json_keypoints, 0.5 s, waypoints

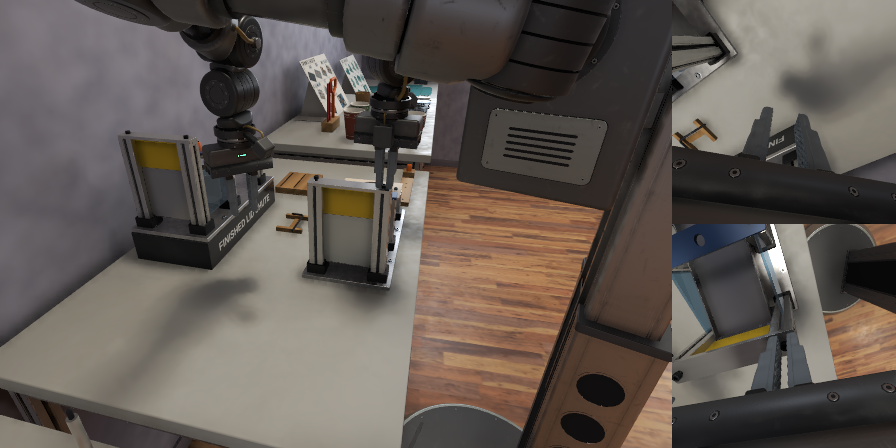R 293 38 1028, 0 -1 -100, -98 -22 0, 8. L 509 190 982, 0 0 -100, 46 89 0, 26. Base. Camera 14 666 1301, 46 -75 -47, -85 -53 1
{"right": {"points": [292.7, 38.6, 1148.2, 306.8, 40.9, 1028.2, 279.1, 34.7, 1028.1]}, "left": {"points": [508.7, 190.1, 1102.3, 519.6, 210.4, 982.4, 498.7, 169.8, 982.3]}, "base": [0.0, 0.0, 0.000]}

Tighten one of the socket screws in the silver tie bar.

{"right": {"points": [293.4, 38.7, 1146.9, 316.4, 43.3, 1027.0, 271.2, 33.1, 1026.9]}, "left": {"points": [509.4, 189.9, 1102.0, 520.2, 210.3, 982.1, 499.3, 169.7, 982.0]}, "base": [0.0, 0.0, -0.001]}
